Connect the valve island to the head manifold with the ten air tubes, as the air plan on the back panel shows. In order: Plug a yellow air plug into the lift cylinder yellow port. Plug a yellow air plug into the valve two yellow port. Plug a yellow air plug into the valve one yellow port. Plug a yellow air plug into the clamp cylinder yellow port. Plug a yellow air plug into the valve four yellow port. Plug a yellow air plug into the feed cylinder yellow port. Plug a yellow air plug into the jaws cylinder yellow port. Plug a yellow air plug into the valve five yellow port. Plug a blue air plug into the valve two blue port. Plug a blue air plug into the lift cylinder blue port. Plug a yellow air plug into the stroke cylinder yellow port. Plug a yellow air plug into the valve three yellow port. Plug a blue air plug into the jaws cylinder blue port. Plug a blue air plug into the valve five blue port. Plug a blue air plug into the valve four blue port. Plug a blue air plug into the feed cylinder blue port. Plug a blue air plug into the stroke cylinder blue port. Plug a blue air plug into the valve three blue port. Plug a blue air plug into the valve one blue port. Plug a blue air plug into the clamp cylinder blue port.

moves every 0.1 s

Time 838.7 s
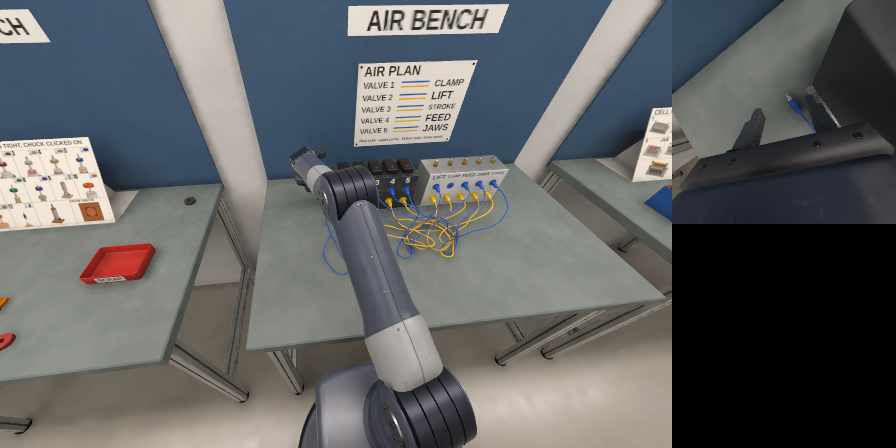C547 R484651439511586550598500479060e508573337

hold
hold
hold
R501506500500500500503
R501514500
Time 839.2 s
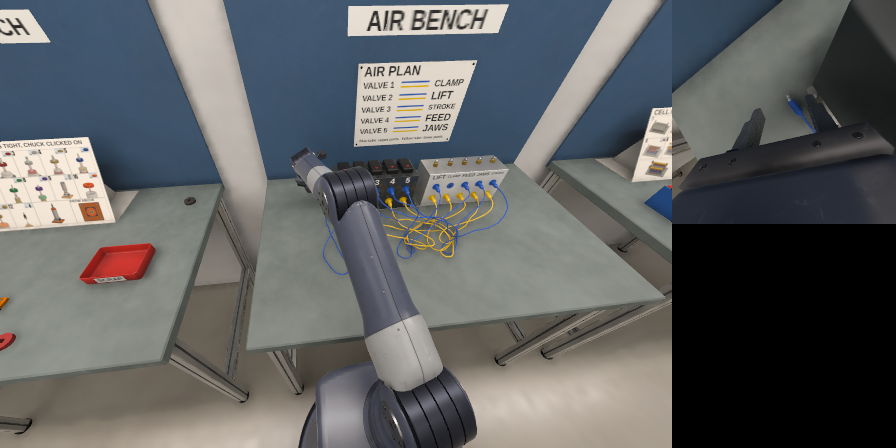C547 R484653440511586550598500479063e508574337

R502520500
R502522499500500501500
R501518499
R501512499
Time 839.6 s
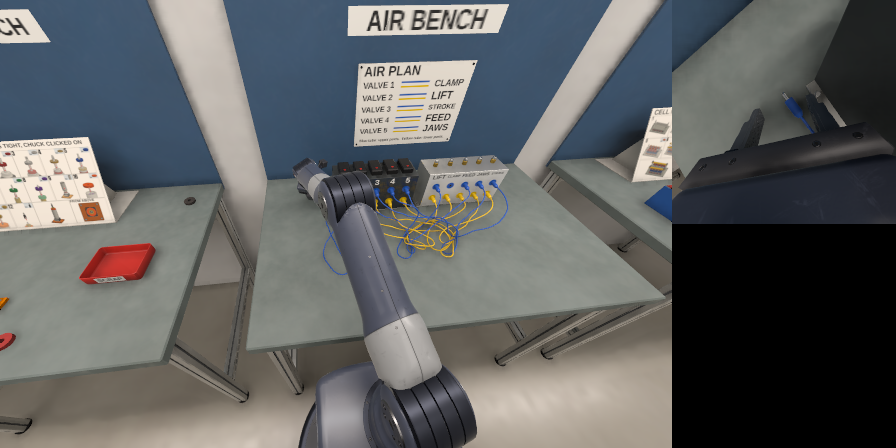C547 R484661440510586550598500479063e507578339

R501506499
R501502499
hold
hold
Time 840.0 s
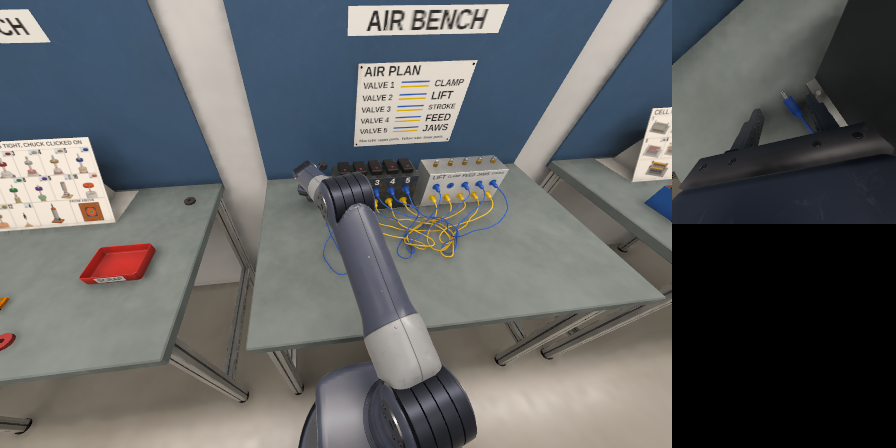C547 R485663440510586550598500479063e507578339

R500499499500500500460
R500499499500500500460
R501499500500500500460
R501499500500500500460
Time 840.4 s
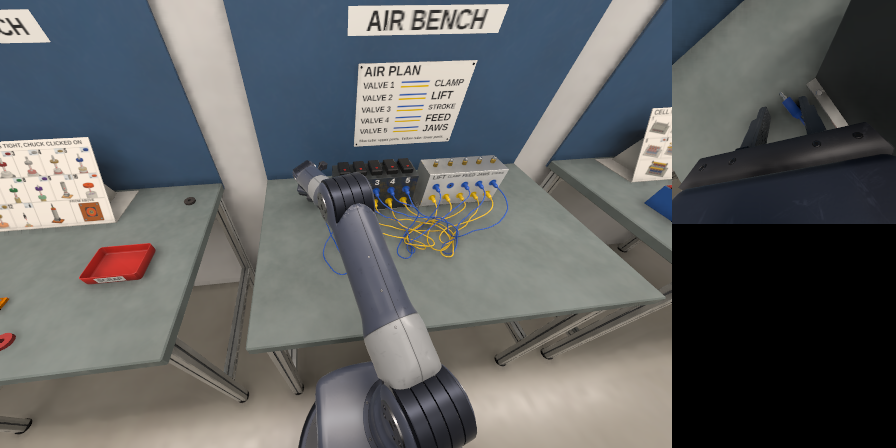C547 R484663440511586550598500479039e507579339

R501499499500500500460
R501499499500500500466
hold
R501499499
